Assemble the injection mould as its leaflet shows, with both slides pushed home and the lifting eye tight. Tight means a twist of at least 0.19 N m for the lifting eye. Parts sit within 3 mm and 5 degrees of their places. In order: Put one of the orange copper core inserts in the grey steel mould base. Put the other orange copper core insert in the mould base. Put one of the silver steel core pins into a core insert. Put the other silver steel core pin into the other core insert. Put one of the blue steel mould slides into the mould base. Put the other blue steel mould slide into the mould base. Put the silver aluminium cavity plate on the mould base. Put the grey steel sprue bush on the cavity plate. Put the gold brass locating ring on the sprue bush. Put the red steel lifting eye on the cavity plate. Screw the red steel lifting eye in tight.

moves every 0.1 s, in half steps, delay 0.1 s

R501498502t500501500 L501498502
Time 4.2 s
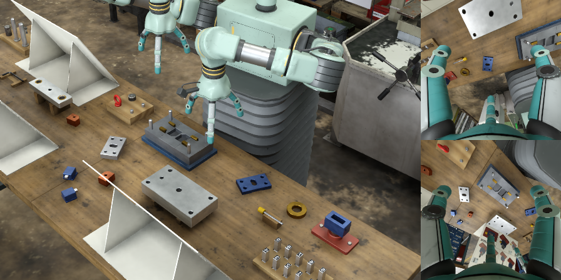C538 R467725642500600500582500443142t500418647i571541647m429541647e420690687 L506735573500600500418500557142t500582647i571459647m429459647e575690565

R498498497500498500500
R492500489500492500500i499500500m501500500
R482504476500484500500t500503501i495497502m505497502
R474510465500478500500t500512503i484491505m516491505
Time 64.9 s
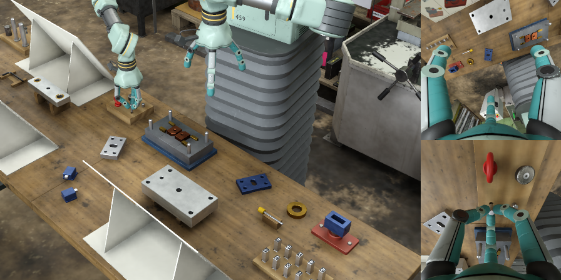C538 R436788666501600500595500531007t500489647i511507647m490506647e413704728 L506698574500600500418500557142t500582647i571459647m429459647e575652565

R501480502
R503486500
R503490500
hold
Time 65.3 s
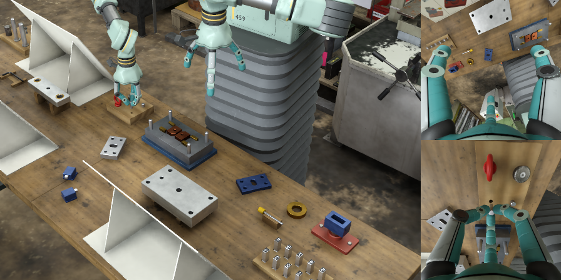C538 R436785666501600500595500531007t500489647i511507647m490506647e413703729 L506698574500600500418500557142t500582647i571459647m429459647e575652565

hold
hold
R506490498
R512482493
R520470487
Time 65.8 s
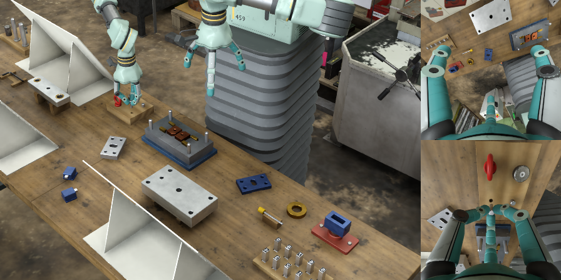C538 R437784666501600500595500531007t500489647i511507647m490506647e413703729 L506698574500600500418500557142t500582647i571459647m429459647e575652565

R528462484
R538460474
R546462465
R554468455e492502423
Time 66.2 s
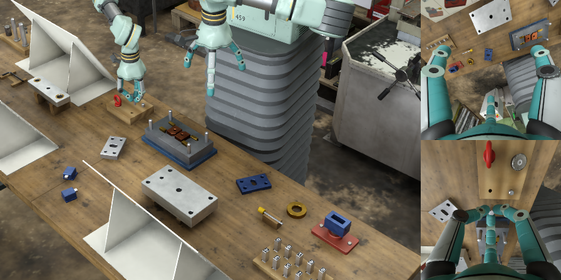C538 R442778662500600499595500531007t500489647i511507647m490506647e412702724 L506698574500600500418500557142t500582647i571459647m429459647e575652565

R558476454
R560484453
R562488453
R564488452
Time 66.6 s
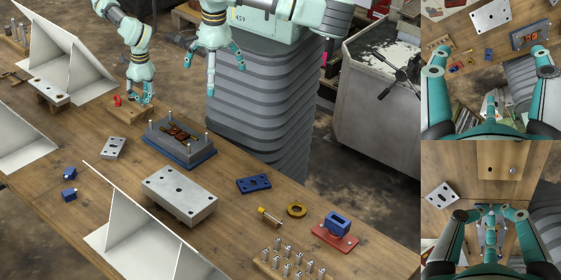C538 R451775654500600500595500531007t500489647i511507647m490506647e411704710 L506698573500600500418500557142t500582647i571459647m429459647e575652565

R565488451
R565490451
R565492451
R565494451
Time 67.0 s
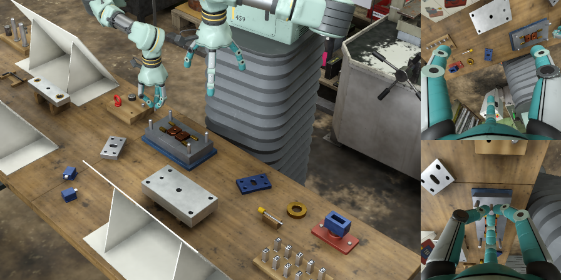C538 R461774645500600500595500531007t500489647i511507647m490506647e413706695 L506698574500600500418500557142t500582647i571459647m429459647e575652565

R564496452
R562504453
R558512454
R545524464
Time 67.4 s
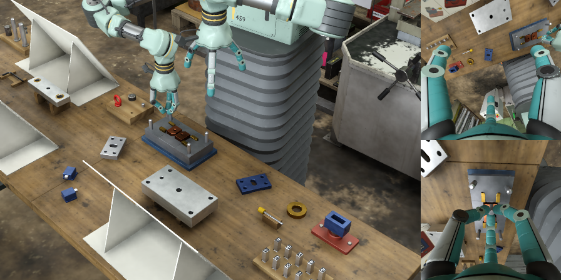C538 R472774637500600500595500531007t500489647i511507647m490506647e417710681 L506698573500600500418500557142t500582647i571459647m429459647e575652565

R531532474t500507497i491493495m509496495
R516534488
R505528496
R500518500
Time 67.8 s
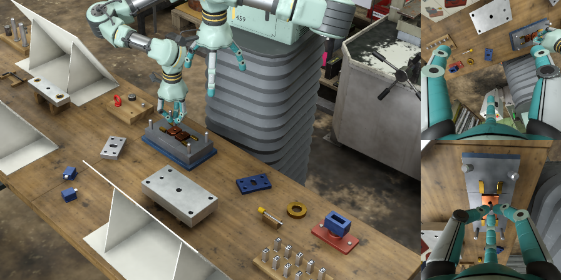C538 R475780633500600500595500531007t500489647i511506647m491506647e420714676 L506698573500600500418500557142t500582647i571459647m429459647e575652565

hold
hold
hold
hold
R502498499
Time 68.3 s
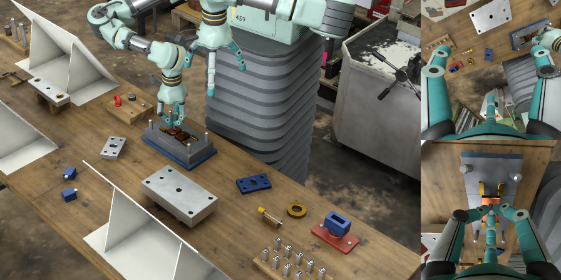C538 R475781633500600500595500531007t500489647i511506647m491506647e421715677 L506698573500600500418500557142t500582647i571459647m429459647e575652565

R502498496
R504500495
R503502498
R503504500i490495495m507495496
R501504502
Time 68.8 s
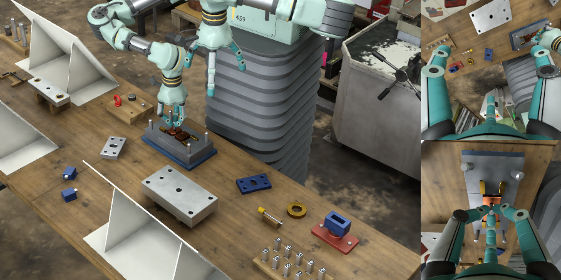C538 R475782632501600500595500531007t500489647i511506647m491506647e421715676 L506698573500600500418500557142t500582647i571459647m429459647e575652565

R501504502
hold
R501502502
R501502502
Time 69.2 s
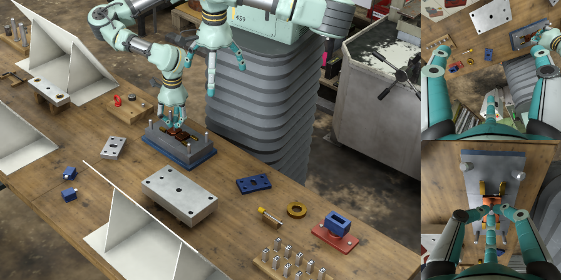C538 R475782632501600500595500531007t500489647i511506647m490506647e421716676 L506698573500600500418500557142t500582647i571459647m429459647e575652565

R501502502
hold
hold
hold
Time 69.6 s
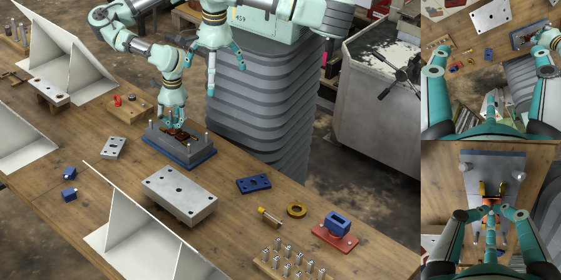C538 R475783632501600500595500531007t500489647i511506647m490506647e421716676 L506698573500600500418500557142t500582647i571459647m429459647e575652565

R501500502
R501502502
R502504503
R504506502
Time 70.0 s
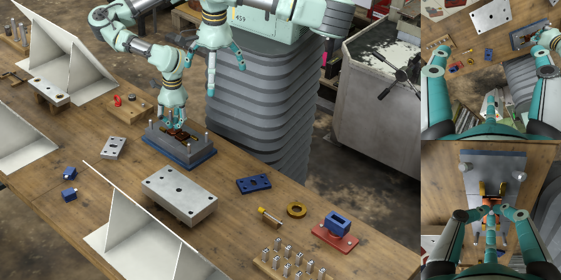C538 R475784632501600500595500531007t500489647i511506647m490506647e421717677 L506698573500600500418500557142t500582647i571459647m429459647e575652565

R503508500
R503508500
R501508502
R501508502
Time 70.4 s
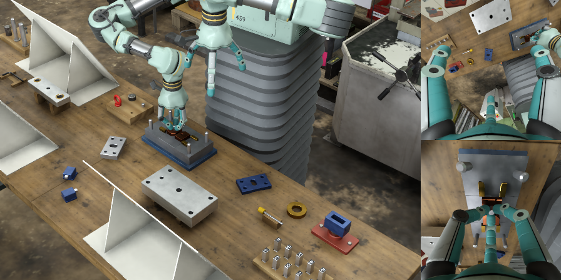C538 R475785632500600500595500531007t500489647i511506647m490506647e422718677 L506698573500600500418500557142t500582647i571459647m429459647e575652565

R501508502
R501508502
R501506502t501507496i489495494
hold
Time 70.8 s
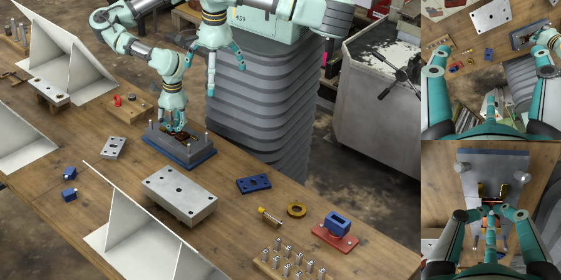C538 R475787632500600500595500531007t500489647i511506647m490506647e422718677 L506698574500600500418500557142t500582647i571459647m429459647e575652565

R501504502
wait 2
R501502502t500503498i495498497m504498498
Rt500500501i499500500m500500501
Rt500498500i501501500m499501500
Rt500497500i502501500m497501500
